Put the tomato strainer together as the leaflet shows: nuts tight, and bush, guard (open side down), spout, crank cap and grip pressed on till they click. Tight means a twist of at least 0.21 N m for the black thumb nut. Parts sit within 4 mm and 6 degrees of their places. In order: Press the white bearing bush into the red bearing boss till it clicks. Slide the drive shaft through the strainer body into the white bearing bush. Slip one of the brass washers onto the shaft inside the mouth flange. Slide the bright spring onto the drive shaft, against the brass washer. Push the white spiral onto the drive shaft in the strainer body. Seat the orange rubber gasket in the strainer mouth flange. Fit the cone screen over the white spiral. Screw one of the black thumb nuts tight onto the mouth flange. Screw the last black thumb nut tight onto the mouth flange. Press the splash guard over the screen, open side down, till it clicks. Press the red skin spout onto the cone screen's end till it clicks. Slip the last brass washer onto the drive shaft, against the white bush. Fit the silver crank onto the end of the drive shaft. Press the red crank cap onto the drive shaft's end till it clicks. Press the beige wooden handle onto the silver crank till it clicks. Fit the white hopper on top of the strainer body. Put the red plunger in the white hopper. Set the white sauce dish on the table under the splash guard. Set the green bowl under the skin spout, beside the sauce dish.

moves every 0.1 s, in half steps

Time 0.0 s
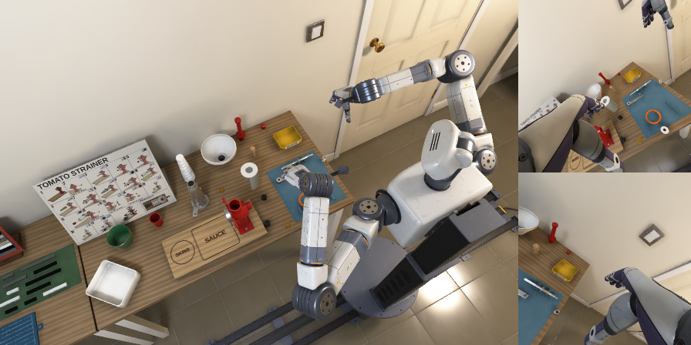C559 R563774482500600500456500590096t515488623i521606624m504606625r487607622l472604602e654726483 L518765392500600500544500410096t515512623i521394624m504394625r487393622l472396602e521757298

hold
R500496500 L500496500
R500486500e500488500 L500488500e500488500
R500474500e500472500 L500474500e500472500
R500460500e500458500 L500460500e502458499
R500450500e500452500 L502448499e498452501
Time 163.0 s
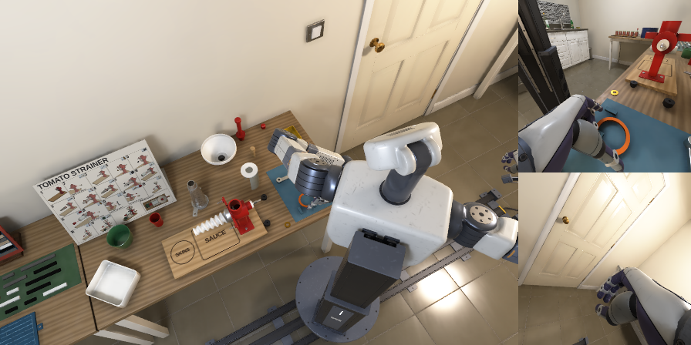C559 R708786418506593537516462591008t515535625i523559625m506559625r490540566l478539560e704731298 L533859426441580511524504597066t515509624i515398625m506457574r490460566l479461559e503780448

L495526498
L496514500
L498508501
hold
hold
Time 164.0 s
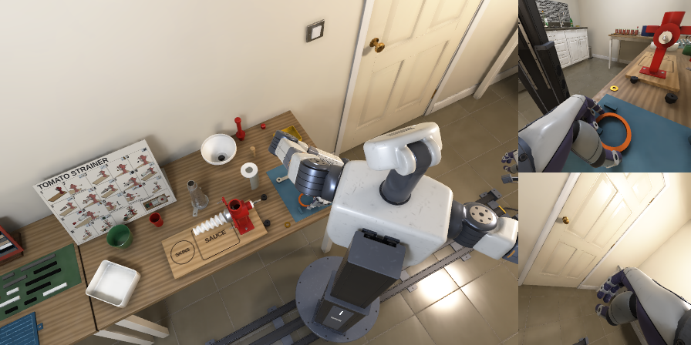C559 R707786418506593537516462591008t515535625i523559625m506559625r490540566l478539560e704731298 L533862426441580512524504597050t516498624i515410625m506457574r490460566l479461559e504782448

Lt499493501i500507501m500500499r500499499
Lt499487501i501512501m500500497r500500497l500500497
Lt499483500i501516500l501500497
Lm500500497r500500497
Lt499483500m500500497r500500497l501499498
Lm500500497l501499498
Lm500500497r500500497l500500498
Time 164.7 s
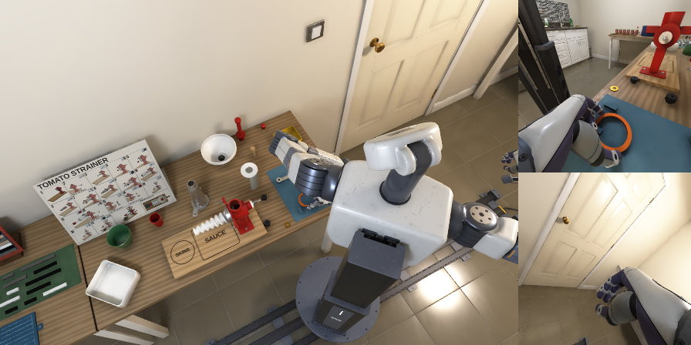C559 R708786418506593537516462591008t515535625i523559625m506559625r490540566l478539560e704731298 L533862426441580512524504597049t516498624i515412626m506456569r490460561l479460555e504782448

Lm500500497r500500497l500500498
hold
L502488499502498499500m500500497r500499497l500499498
L505462497507494496500
L515448499521486489500t500484499i501515499m500499498l500499498
L528452497538474483500t501485499i501514499m500499498r500499499
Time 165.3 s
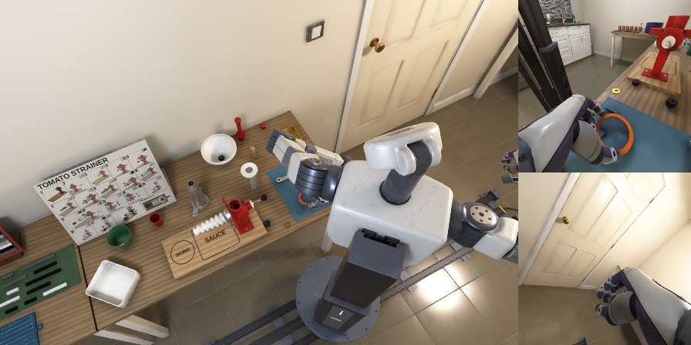C559 R708786418506593537516462591008t515535625i523559625m506559625r490540566l478539560e704731298 L534857426443581514521497598040t515492625i515417626m506456564r490459557l478459552e500779448

L538468496552464478500l500499499
L543480496557460475500t501484499r500498499
L546486499557458475500t502484499
L550486501555456476500e487494496
L555484506552452478500
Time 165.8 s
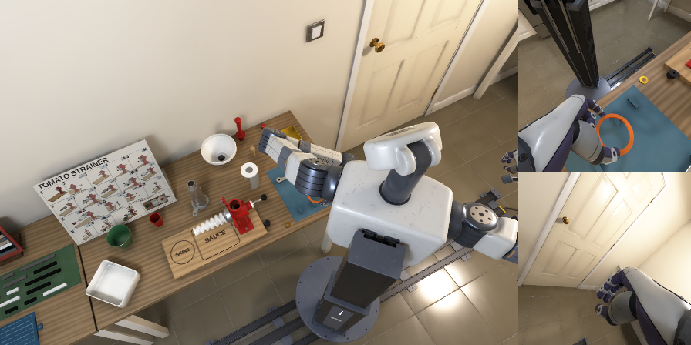C559 R707786418506593537516462591008t515535625i523559625m506559625r490540566l478539560e704731298 L545851426451580535483453586041t515492625i516417626m506455563r490458556l478458551e493776448

L558480513550450479500
L562474520546444481500
L564466528540440482500
L566460536531436482500
L570454545523432484500
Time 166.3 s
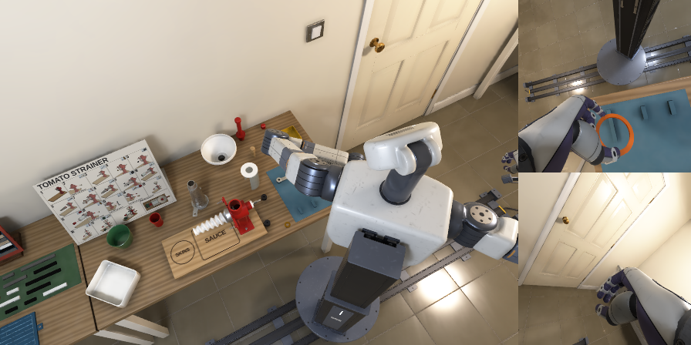C559 R707786418506593537516462591008t515535625i523559625m506559625r490540566l478539560e704731298 L560844432446575538441434546041t516492625i516417626m506455563r490458556l478458551e497778447

L569448555512430485500
L569438564505428484500
L564434571498428483500
L557434576493430481500
L549432583489430479500
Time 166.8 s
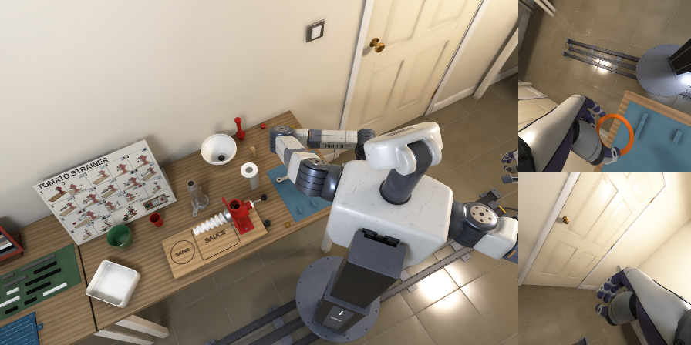C559 R708786418506593537516462591008t515535625i523559625m506559625r490540566l478539560e704731298 L576829446442582505418442500041t516492625i516417626m506455563r490458556l478458551e503777451

L542430586489430474500
L529430586487432471500
L514432592488434468500e468476503
L494432598488438463500
L473436600491442457500
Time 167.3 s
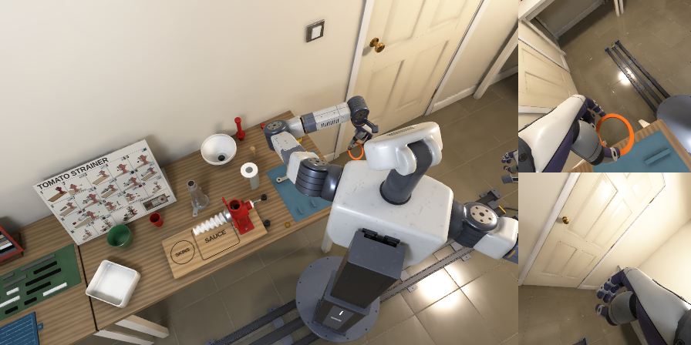C559 R708786418506593537516462591008t515535625i523559625m506559625r490540566l478539560e704731298 L584812467473591469419461457041t516492625i516417626m506455563r490458556l478458551e498772452

L443442599496446453500
L413448601500448448500
L396458594504452446500
L388464589507452449500t503484499i500514499
L398474573511450456500
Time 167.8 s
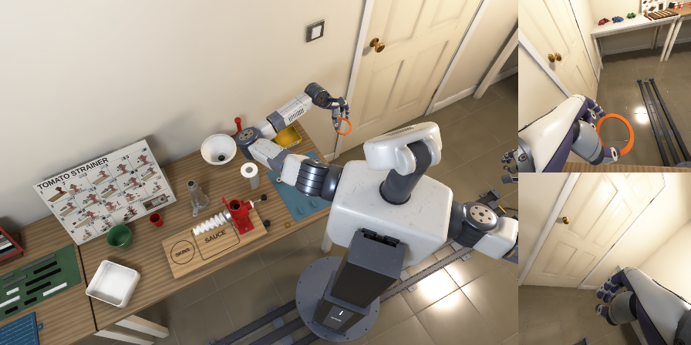C559 R707786418506593537516462591008t515535625i523559625m506559625r490540566l478539560e704731298 L566800490527591469435493424041t516492625i515417626m506455563r490457556l478458551e471766438

L414484556512448467500
L442494532509450478500
L467496515507454487500
L487498505505458493500t500484499
L496500500503458496500
